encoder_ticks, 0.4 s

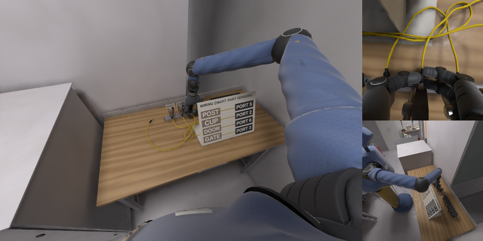R joints 97 38 -119 92 -67 6 50, 792 -289 59, -6 -1 -100, -6 100 0, 3, tips 0 -15 159, 15 9 160, -15 13 161. Torso joints 806. Base. Head -15 48. Camera 132 -27 770, 64 -17 -75, -26 -97 0
3146,2484,697,3098,1280,2119,2616,3,0,-15,159,15,9,160,-15,13,161,806,0,0,2048,1877,2595

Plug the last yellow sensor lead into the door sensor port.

3145,2476,698,3079,1280,2125,2608,0,0,-1,150,15,-3,153,-15,1,154,806,0,0,2048,1878,2595
